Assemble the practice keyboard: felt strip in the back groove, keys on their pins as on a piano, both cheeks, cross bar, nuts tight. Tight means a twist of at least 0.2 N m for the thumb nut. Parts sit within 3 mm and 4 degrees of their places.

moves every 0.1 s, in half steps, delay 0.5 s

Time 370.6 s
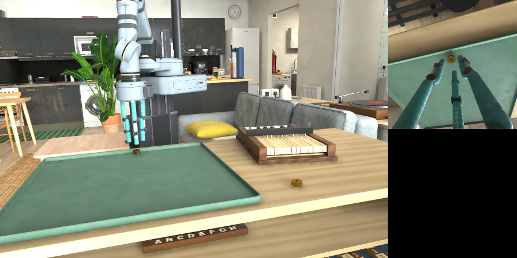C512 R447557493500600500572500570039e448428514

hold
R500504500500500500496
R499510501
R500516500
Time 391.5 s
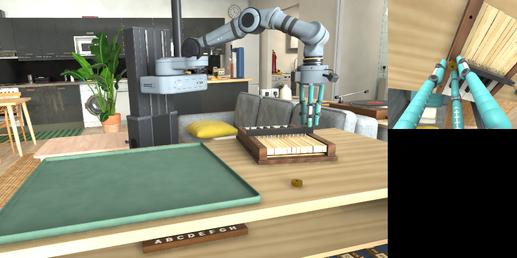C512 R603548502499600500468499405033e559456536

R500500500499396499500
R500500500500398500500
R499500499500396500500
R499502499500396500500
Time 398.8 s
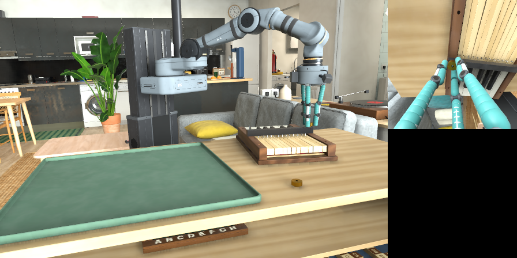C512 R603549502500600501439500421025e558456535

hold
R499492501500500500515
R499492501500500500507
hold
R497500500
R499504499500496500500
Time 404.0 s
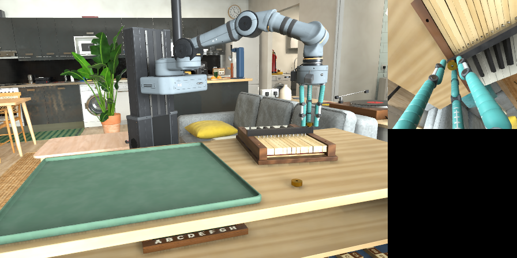C512 R603548502500600501404500473032e555459532

R501500499500512500500
R501500499500536500500
R501500499500564500500e497502497
R501498499500584500500
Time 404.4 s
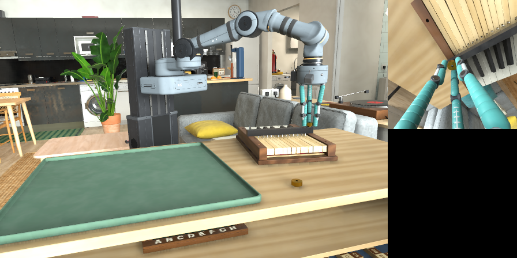C512 R603548502500600501404500473026e555459532

R500498497500594500500
R499498499500598500500
R500498497500600500500
R500500497500600500500
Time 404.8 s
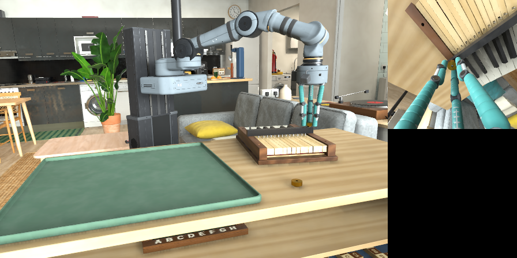C512 R603548502500600501400500499026e554460532

R500500497500598500500
R500500497500598500500
R500500497500588500500e499500501
R499500499499568501500
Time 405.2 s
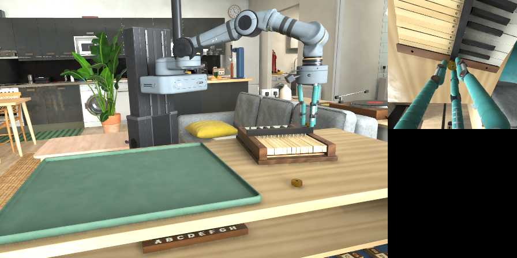C512 R603548503500600501425500567026e554459532

R499500499499544501500
R499500499500518500500
R499500499500504500500
hold
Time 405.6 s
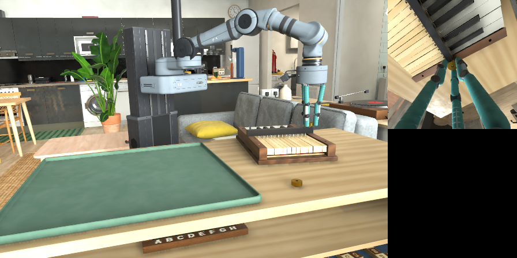C512 R603548503501600501488499599026e554458532

hold
R499500499500524500500
R500500497500552500500
R500500497500576500500
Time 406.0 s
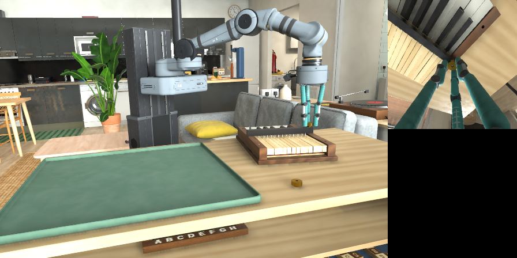C512 R603548503501600500507500600026e554458532

R500498497500592500500
R500498497500598500500
R500498497500600500500
R500498497500600500500e499500499
R500498497500600500500
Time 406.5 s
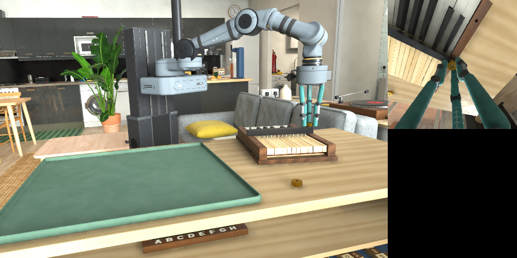C512 R603548503501600500541500591026e555457533

R500498497500600500500
R499498499499596501500
R499498499499580501500
R499498499500556500500
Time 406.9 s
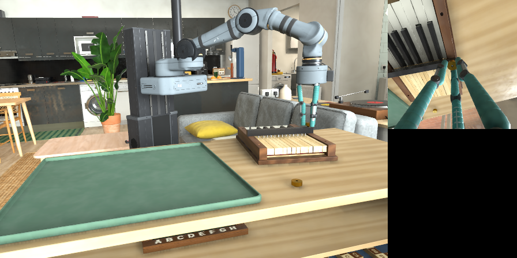C512 R603548502501600500592500539026e555457533

R499498499500528500500
hold
R499498499500502500500
hold
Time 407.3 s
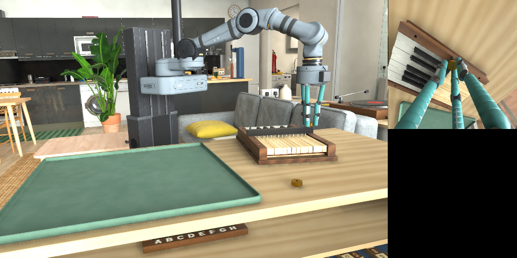C512 R603548502500600500597500477026e556457533

hold
R499498499500522500500
R499498499500548500500
R497498497499570501500
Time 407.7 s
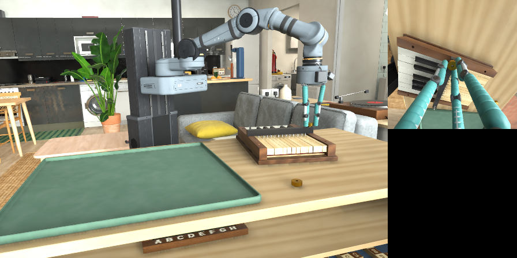C512 R603548502500600500591500459026e556457534

R498498496499586501500
R497498497500592500500
R497498497499592501500
R499498499499592501500
